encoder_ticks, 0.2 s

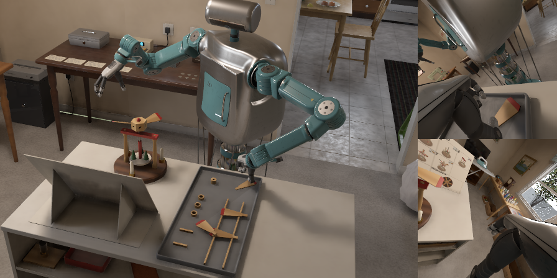R joints 41 44 -16 121 43 -101 33, 484 -295 230, 0 0 -100, 100 0 0, 96, tips 15 -12 123, 21 106 124, 4 106 125. L joints 81 99 -119 125 118 -48 -95, 189 321 50, -6 -8 -99, 8 99 -9, 29, tips 16 -15 109, 16 -75 108, 6 -44 74. Torso joints 355. Base. Camera 1205 1465 1157, -50 -69 -53, -83 56 6
2520,2548,1866,3429,2533,893,2421,96,15,-12,123,21,106,124,4,106,125,2971,3172,692,3474,3387,1506,970,29,16,-15,109,16,-75,108,6,-44,74,355,0,0,2048

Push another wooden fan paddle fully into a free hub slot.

2522,2548,1865,3428,2533,892,2421,96,15,-12,123,21,106,124,4,106,125,2983,3237,671,3525,3312,1564,1040,25,17,-20,107,16,-73,108,6,-44,74,354,0,0,2048
